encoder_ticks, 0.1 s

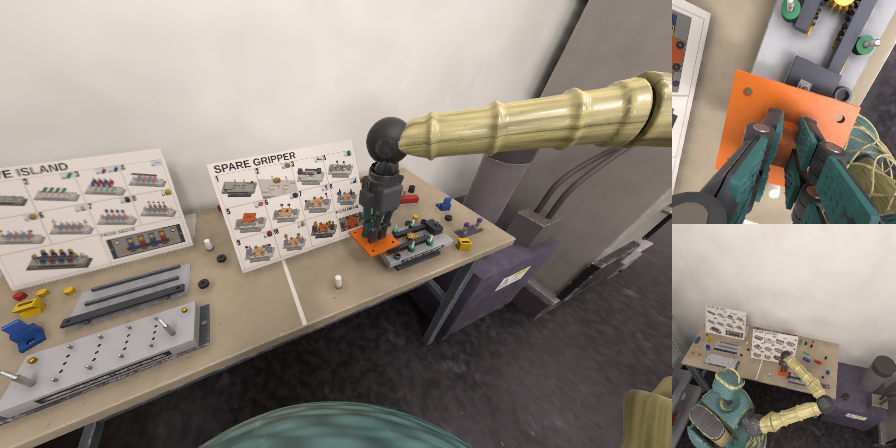R joints 130 41 64 122 -63 -76 -49, 576 -94 124, 0 1 -100, -86 -51 0, 14. Torso joints 502. Base. Camera 136 1 502, 78 1 -63, 1 -100 0
3530,2509,2779,3440,1334,1178,1490,14,502,0,0,2048

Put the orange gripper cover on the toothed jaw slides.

3537,2555,2758,3422,1322,1149,1460,0,502,0,0,2048
